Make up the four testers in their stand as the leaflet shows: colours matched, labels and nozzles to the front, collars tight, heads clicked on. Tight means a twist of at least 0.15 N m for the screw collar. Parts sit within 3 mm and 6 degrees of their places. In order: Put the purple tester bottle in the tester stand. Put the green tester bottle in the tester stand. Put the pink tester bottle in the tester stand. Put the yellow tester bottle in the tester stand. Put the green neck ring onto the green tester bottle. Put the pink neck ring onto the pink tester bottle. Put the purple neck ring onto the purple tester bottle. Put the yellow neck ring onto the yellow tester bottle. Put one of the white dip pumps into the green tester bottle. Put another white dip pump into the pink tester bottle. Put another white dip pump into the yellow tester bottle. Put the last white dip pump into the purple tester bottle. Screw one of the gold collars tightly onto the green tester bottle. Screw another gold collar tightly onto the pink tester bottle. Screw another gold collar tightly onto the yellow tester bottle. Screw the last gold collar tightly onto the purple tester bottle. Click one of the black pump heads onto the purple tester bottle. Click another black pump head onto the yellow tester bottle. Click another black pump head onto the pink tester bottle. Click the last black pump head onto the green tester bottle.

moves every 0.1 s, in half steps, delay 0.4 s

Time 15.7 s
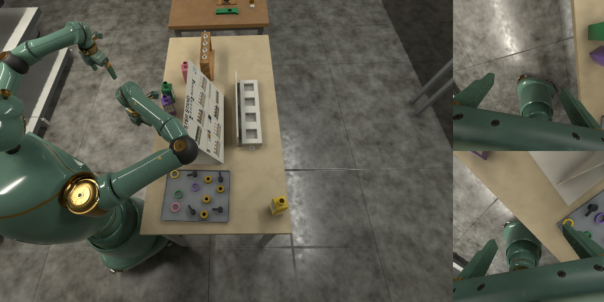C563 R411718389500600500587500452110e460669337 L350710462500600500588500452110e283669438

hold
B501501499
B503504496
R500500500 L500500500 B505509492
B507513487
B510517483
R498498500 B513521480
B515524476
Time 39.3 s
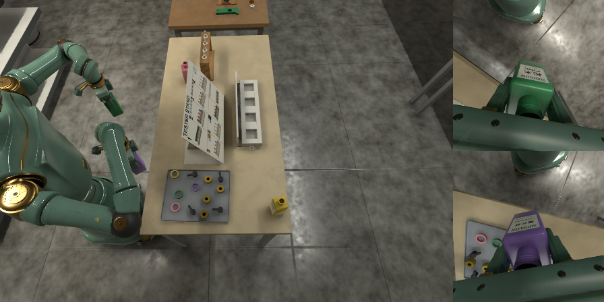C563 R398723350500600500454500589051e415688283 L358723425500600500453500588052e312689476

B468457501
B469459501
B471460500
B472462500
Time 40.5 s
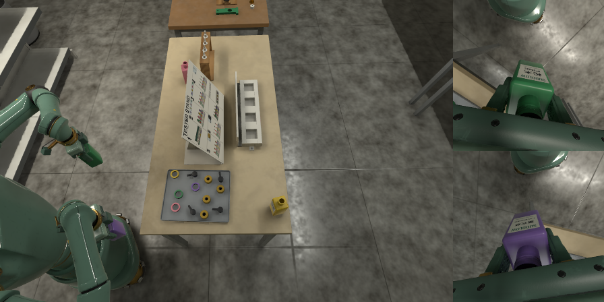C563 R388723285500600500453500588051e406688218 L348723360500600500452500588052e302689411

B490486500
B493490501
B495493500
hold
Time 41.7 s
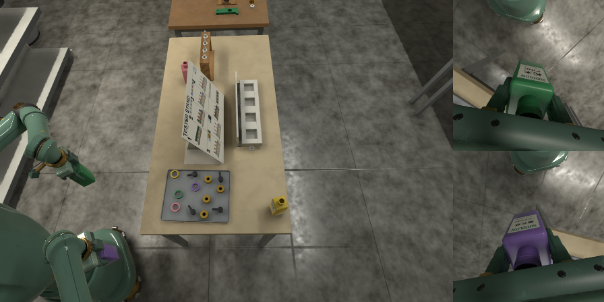C563 R386723266500600500452500588051e405688199 L345723340500600500451500587052e297689390

B496465533
B495461537
B495457540
B495454542
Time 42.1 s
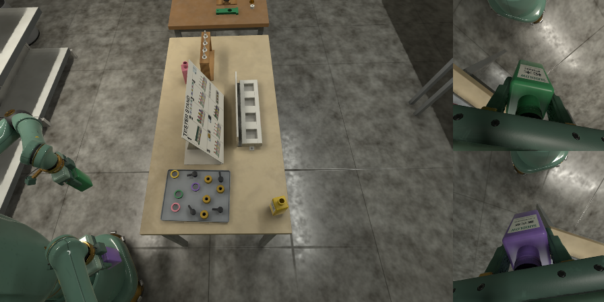C563 R389723263500600500446500584051e412688197 L343723335500600500445500584052e293689381

B495451545
B494449548
B494447549
B494445551
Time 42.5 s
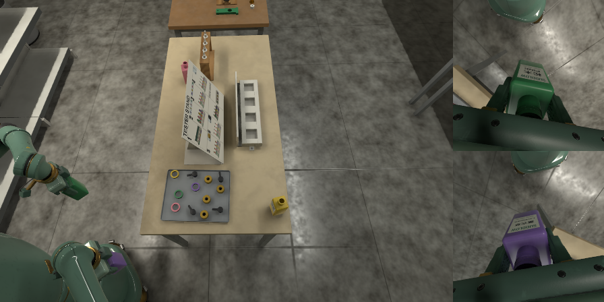C563 R394723259500600500437500578051e425688196 L341723325500600500436500577052e285690366

B494444553
B494442554
B494441554
B494442554
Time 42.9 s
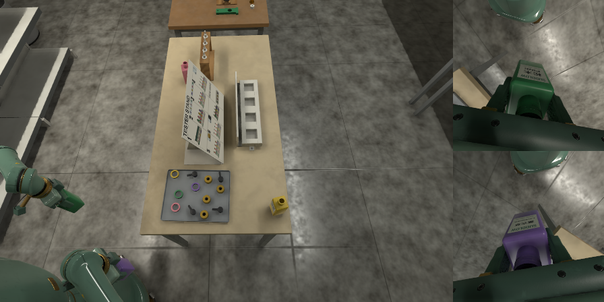C563 R402723254500600500426500568051e441688197 L340723312500600500426500567052e279690344

B494442554
B494442553
B495442553
B495444552
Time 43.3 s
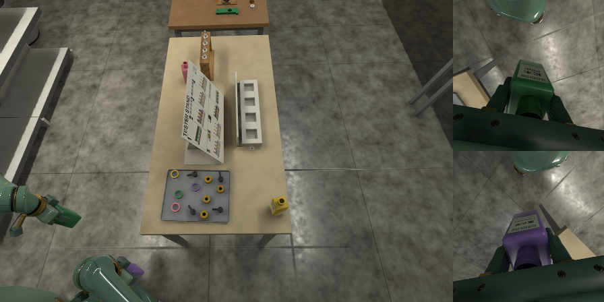C563 R412723251500600500416500555051e460688200 L341723297500600500416500554052e275690319

B494446551
B494448549
B495450547
B495452544
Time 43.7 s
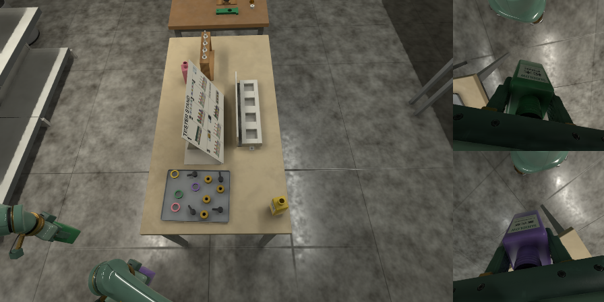C563 R422723249500600500408500540051e478688207 L344723283500600500408500540052e276690294

B495455541
B495459538
B495463535
B496467531
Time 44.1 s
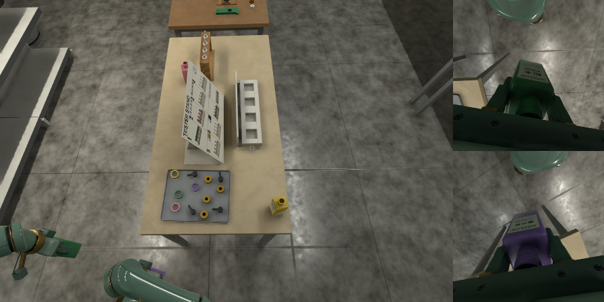C563 R431723248500600500403500526051e492688216 L349723270500600500403500525052e280689271

B496470527
B497474524
B497479520
B498484516
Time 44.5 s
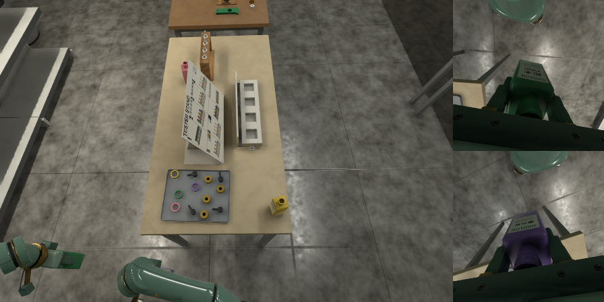C563 R439723249500600500401500514051e503688224 L354723261500600500401500513052e286689253

B499488512
B499492507
hold
B500497500
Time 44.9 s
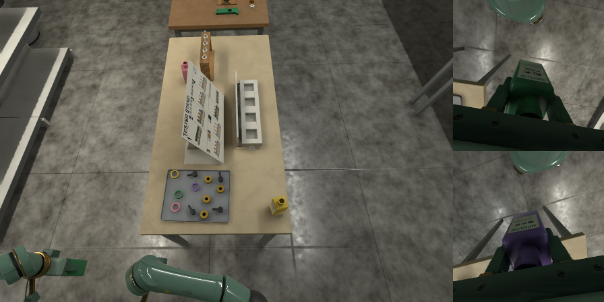C563 R443723250500600500400500507051e510688230 L358723256500600500400500506052e290689243

B500493500
B500487500
B500482499
B500477500
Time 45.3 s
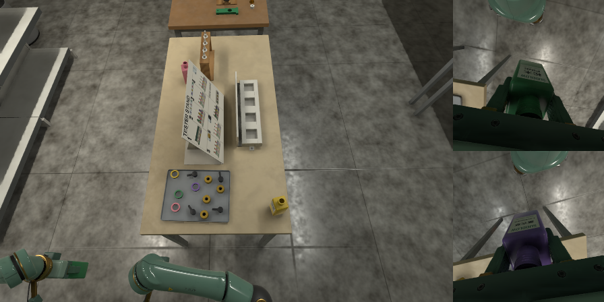C563 R445723251500600500400500504051e511688232 L360723254500600500400500504052e292689239

B500472500
B500467500
B500463500
B500458500
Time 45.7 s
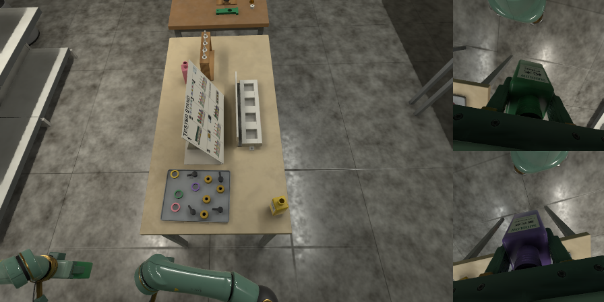C563 R450723250500600500400500504051e517688231 L365723254500600500400500504052e297690239

B500454500
B500451500
B500448500
B500444500
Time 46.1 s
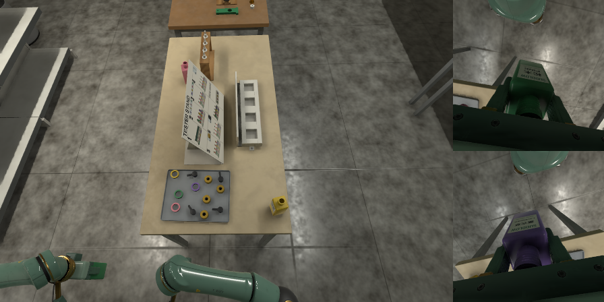C563 R464723250500600500400500504051e531688231 L379723253500600500400500504052e312689239

B500442500
B500440500
B500439500
B500438500
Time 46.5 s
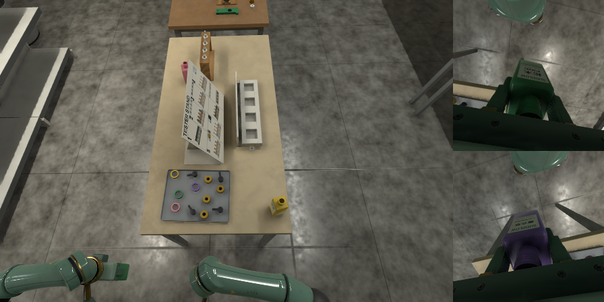C563 R485723249500600500400500504051e552688230 L400723252500600500400500504052e333689238

B500437499
B500436500
B500437500
B500438500
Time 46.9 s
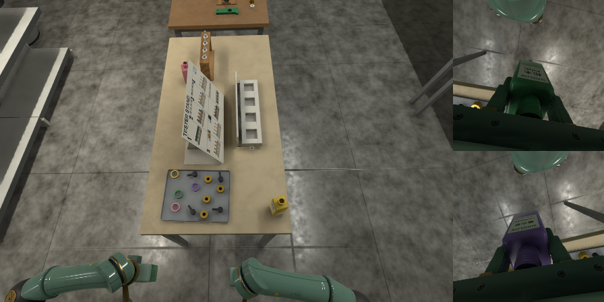C563 R512723248500600500400500504051e579688229 L427723251500600500400500504052e359689237

B500438500
B500440500
B500443500
B500445500
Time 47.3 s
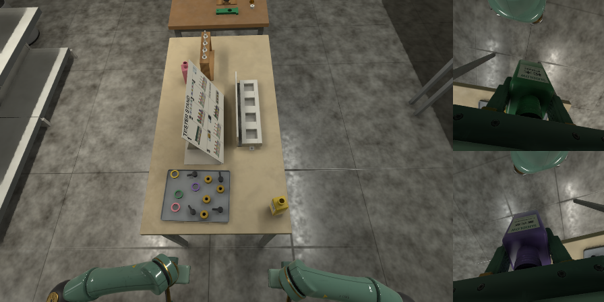C563 R540723246500600500400500504051e607688227 L455723250500600500400500504052e387689236

B500448500
B500452500
B500454499
B500458499
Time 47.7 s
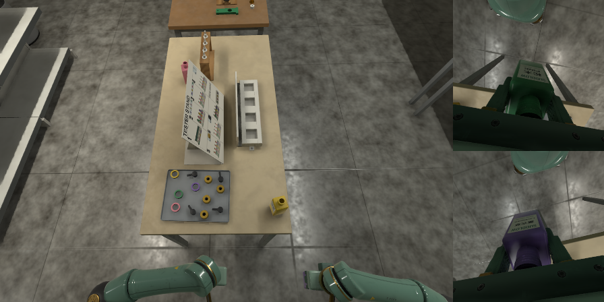C563 R567723245500600500400500504051e633688226 L482723249500600500400500504052e414689234

B500463500
B500468500
B500472500
B500477500
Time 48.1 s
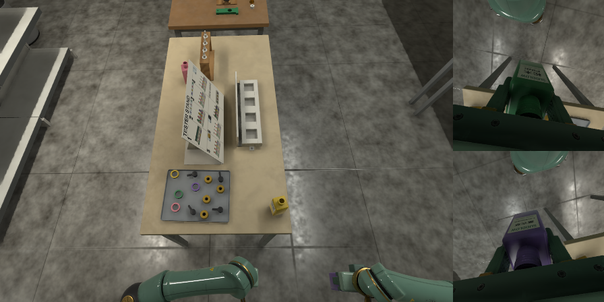C563 R588723244500600500400500505051e655688225 L503723248500600500400500504052e436689234

B500483500
B500488500
B500493500
B500497501
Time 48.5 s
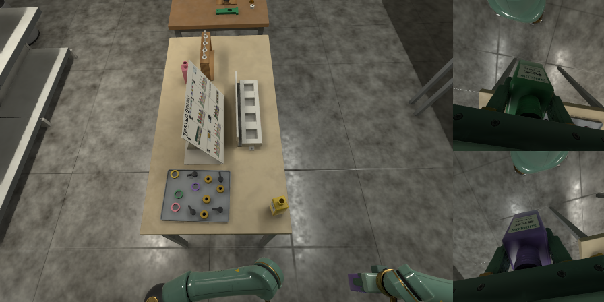C563 R603723244500600500400500505051e670688225 L518723247500600500400500504052e451689233

B500496504
B500492509
B500488515
B500484521
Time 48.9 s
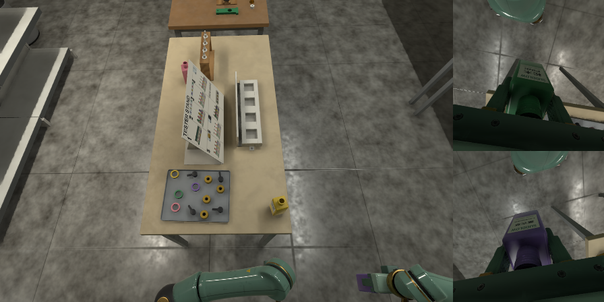C563 R609723243500600500400500505051e676688224 L524723247500600500400500504052e456689233

B500479526
B500474531
B500470536
B501466541
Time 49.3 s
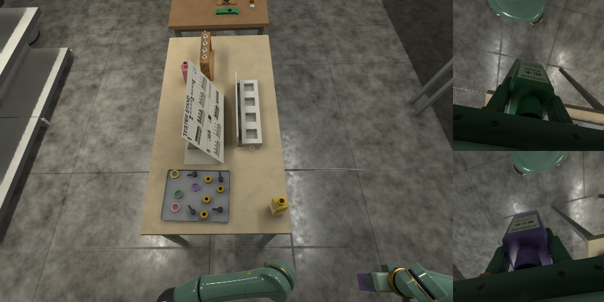C563 R610723244500600500400500502051e677688227 L524723246500600500400500501052e457689230

B501462546
B501459550
B501455554
B502452558
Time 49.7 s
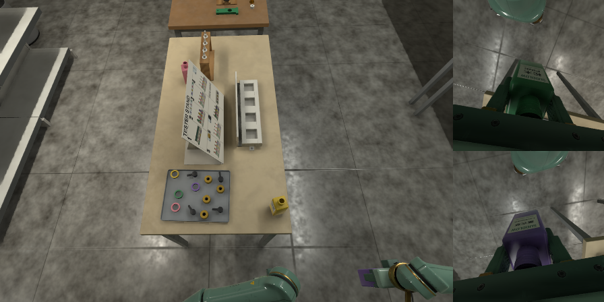C563 R612723248500600500400500493051e680688237 L527723242500600500400500492052e462689219

B502449561
B502446565
B503444568
B503443570
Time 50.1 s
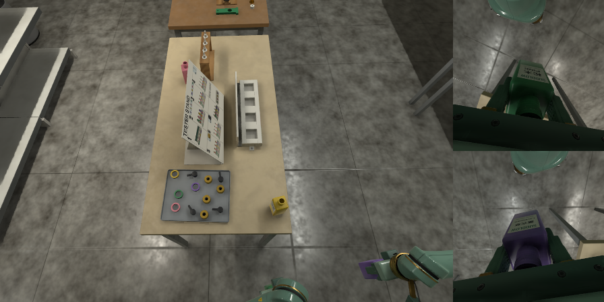C563 R614723255500600500403500477051e684688254 L531723235500600500403500477052e471689203

B503440572
B503439573
B503438575
B503437576
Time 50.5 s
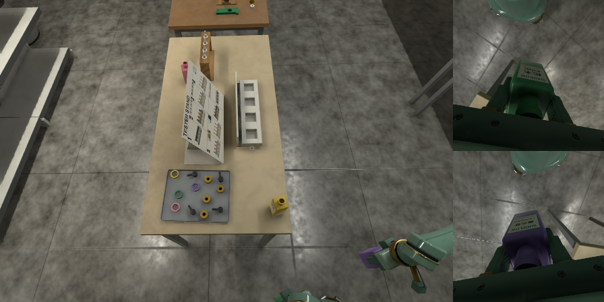C563 R616723263500600500409500459051e685688277 L539723228500600500409500458052e485690185

B504438576
B504437577
B503437576
B503437575
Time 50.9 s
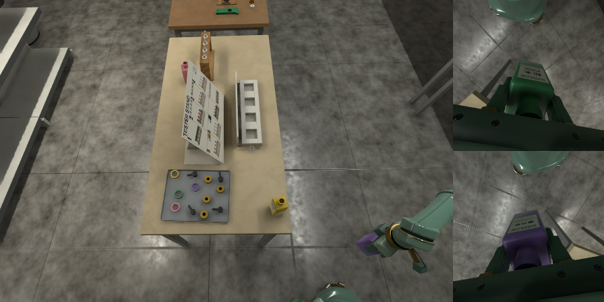C563 R617723274500600500421500439051e680688303 L549723222500600500421500439052e507690168

B503439573
B503441572
B503442571
B503444568
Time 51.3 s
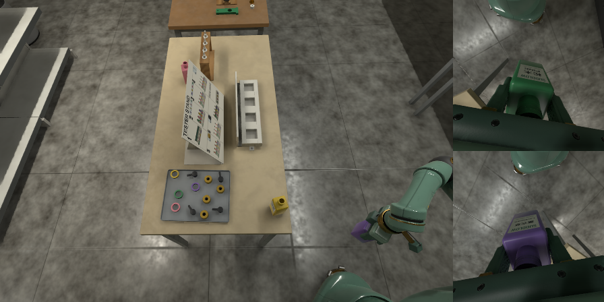C563 R614723285500600500437500422051e669688327 L560723218500600500438500422052e532690156

B502446565
B502448563
B502451559
B502455554
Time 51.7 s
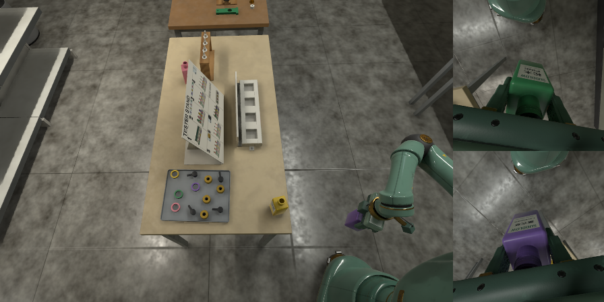C563 R609723294500600500456500410051e653688348 L572723217500600500457500410052e558690150

B501458551
B501461547
B501465542
B501470536
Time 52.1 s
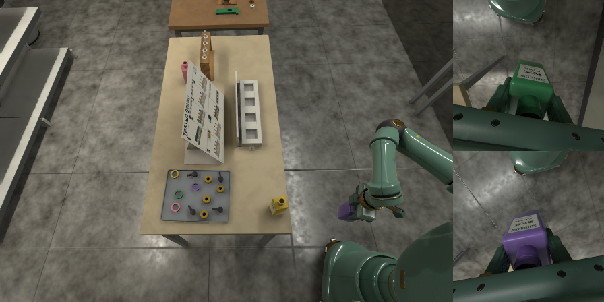C563 R604723301500600500474500403051e637688362 L582723219500600500475500403052e581689150

B500474531
B500478527
B500482522
B500486516
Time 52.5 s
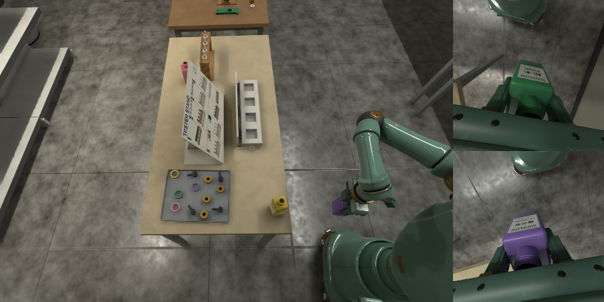C563 R599723306500600500489500401051e622688371 L589723221500600500489500401052e599689153

B500491511
hold
hold
hold
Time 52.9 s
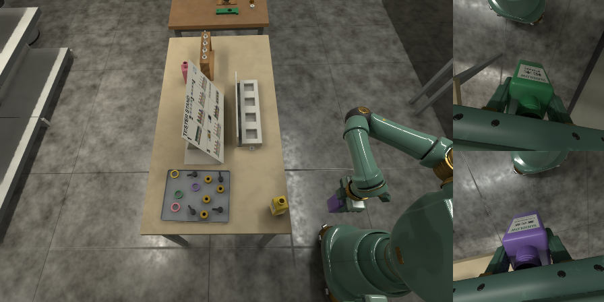C563 R596723308500600500497500400051e614688375 L593723223500600500498500400052e608689156

B500499501
B500495502
B500491503
B500488505
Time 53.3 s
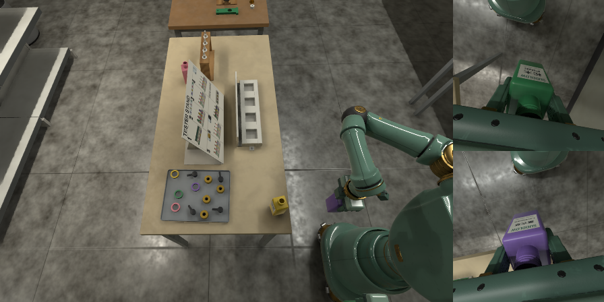C563 R595723308500600500499500400051e611688376 L594723223500600500500500400052e611689156

B500484507
B500479508
B500475510
B500472512
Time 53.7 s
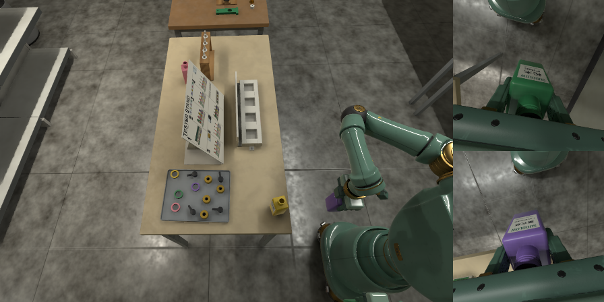C563 R594723310500600500499500400051e611688378 L594723225500600500500500400052e611689158

B500468513
B501464514
B501461515
B500458517
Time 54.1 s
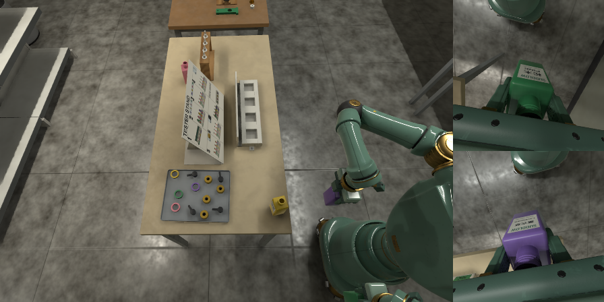C563 R593723316500600500502500400051e608688384 L595723231500600500503500400052e614689165

B500456518
B501452519
B501449521
B501447522
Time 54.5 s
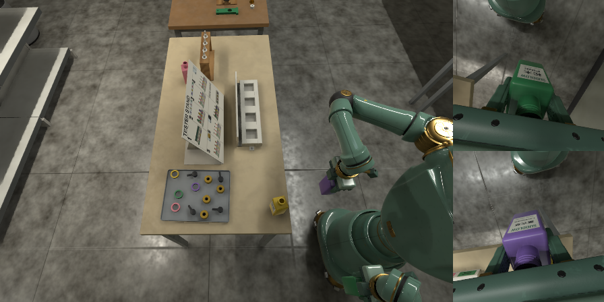C563 R591723328500600500506500400051e603688396 L597723243500600500507500400052e618689177

B501444522
B501443523
B501441524
B501440524
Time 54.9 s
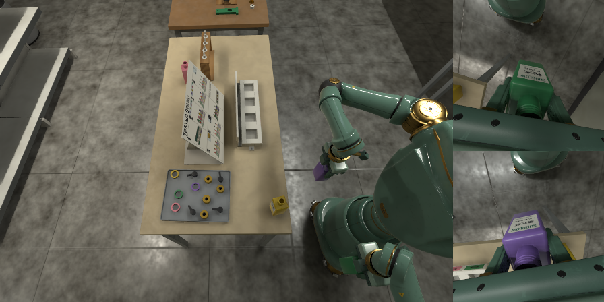C563 R587723343500600500512500401051e595688412 L598723258500600500513500401052e624690194

B501438525
B502437526
B502436526
B501435526
